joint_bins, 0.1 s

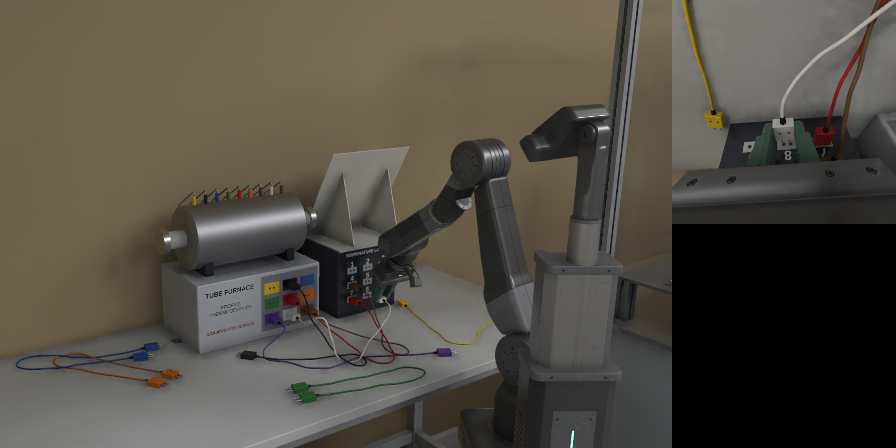R joints -38 30 95 -3 25 6, 538 286 67, 40 28 -87, -58 82 0, 24. Torso joints 330. Base. Camera -1393 466 781, 97 -3 -25, -2 -100 1

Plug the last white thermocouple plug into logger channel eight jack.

128 130 126 128 128 128 0 128 128 128 128
